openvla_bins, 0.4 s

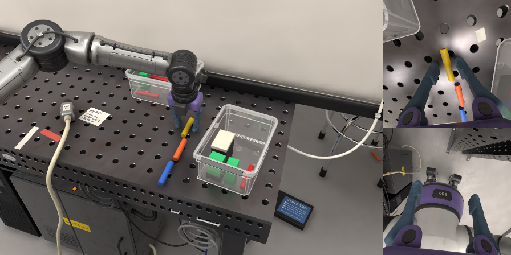R -378 234 424, 0 73 68, -33 65 -69, 100. L -13 -10 992, 4 63 77, 95 22 -23, 36. Camera 1540, 0 -73 -68

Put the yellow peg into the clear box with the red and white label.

128 128 128 128 128 128 255 129 131 131 128 128 128 92
